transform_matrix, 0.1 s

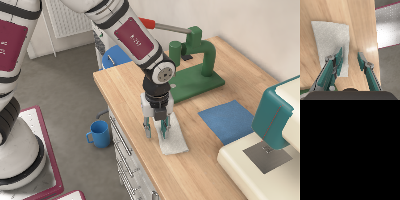R 664 -85 29, 0 0 -100, -97 25 0, 38. Camera 411 -546 668, 32 64 -69, 89 -45 -1
matrix: -0.250 -0.968 0.001 0.664 -0.968 0.250 0.004 -0.085 -0.004 0.000 -1.000 0.029; gripper: 0.038

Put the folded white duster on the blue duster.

matrix: -0.250 -0.968 -0.002 0.666 -0.968 0.250 0.005 -0.084 -0.005 0.003 -1.000 0.056
